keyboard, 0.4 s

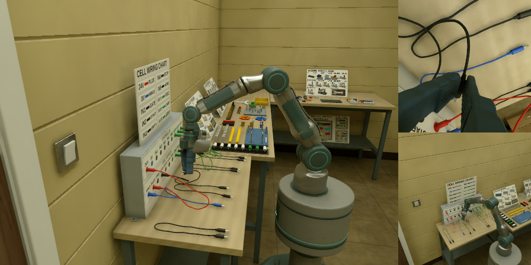R -46 598 1165, -6 95 -32, 57 -23 -79, 8. Base. Camera 716, 0 34 94, 100 0 0

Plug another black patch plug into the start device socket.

> a47 f8 s9 i2 e29 j1 x1
